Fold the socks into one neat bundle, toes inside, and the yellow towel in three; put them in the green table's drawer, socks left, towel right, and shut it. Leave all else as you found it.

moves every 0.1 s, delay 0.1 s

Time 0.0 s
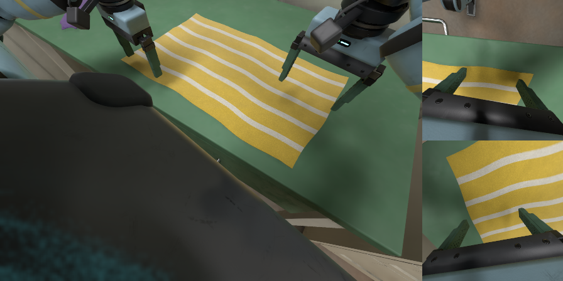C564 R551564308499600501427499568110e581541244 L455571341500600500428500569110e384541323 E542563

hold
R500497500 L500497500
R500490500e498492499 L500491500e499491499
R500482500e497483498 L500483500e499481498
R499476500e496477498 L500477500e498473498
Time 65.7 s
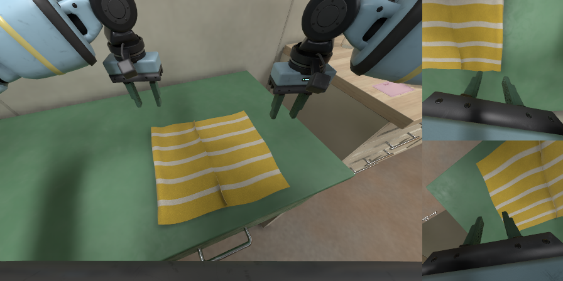C552 R548570327500600500400500498042e608530280 L455570338500600501400500498044e399534290 E500551

R515491518501504499505 L483491494499503500500
R507495509 L492496497
R502499503500500500497
R500500500500500500500 L500500500
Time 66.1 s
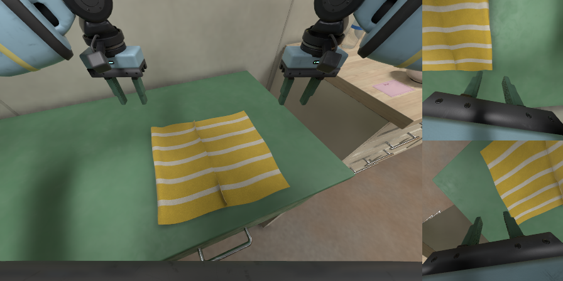C552 R554567334500600500400500502047e608529281 L449567336500600500400500502044e393533286 E500551

hold
R500500500
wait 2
B500499501
B501495505
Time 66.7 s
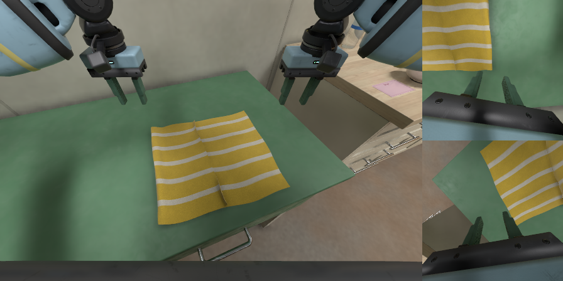C552 R554567334500600500400500502044e608529281 L449567336500600500400500502044e393533286 E500551

B502490511
B503484517
B504479522
B505475526
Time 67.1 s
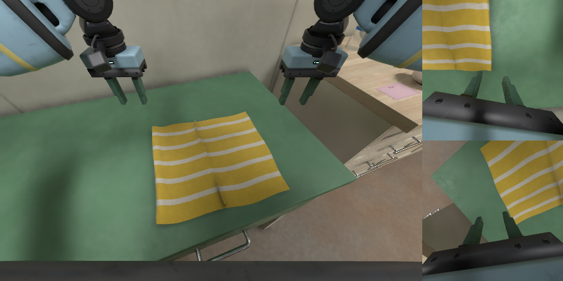C552 R554567334500600500400500502044e608529281 L449567336500600500400500502044e394533286 E500551

B506472529
B507469533
B508466536
B508464537
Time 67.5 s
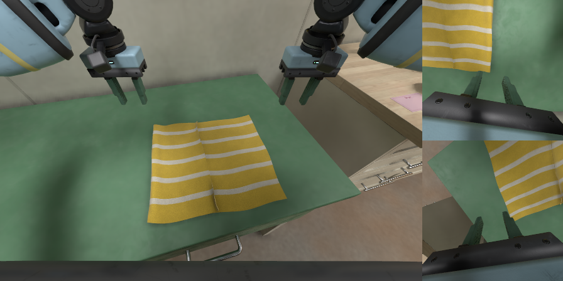C552 R554567334500600500400500502044e608529281 L449567336500600500400500502044e393533286 E500551

B508465536
B508466536
B507467535
B507469533
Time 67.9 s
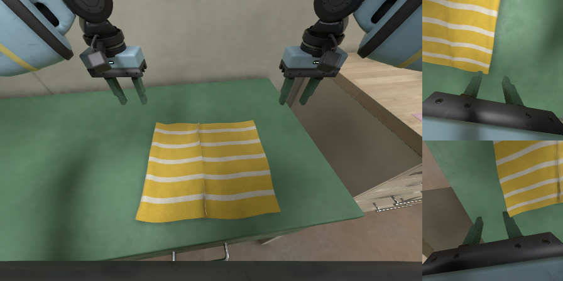C552 R554567334500600500400500502044e608529281 L449567336500600500400500502044e393533286 E500551

B506472530
B505476525
B504480521
B503484516
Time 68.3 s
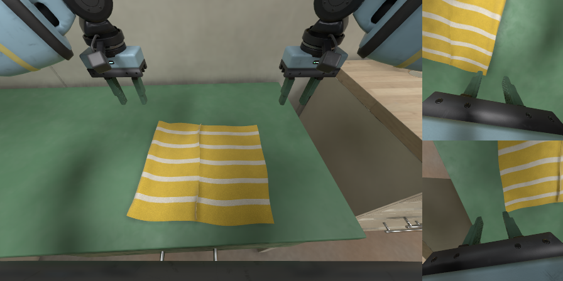C552 R554567334500600500400500502044e607529281 L449567336500600500400500502044e393533286 E500551

B502489511
B501495505
hold
hold
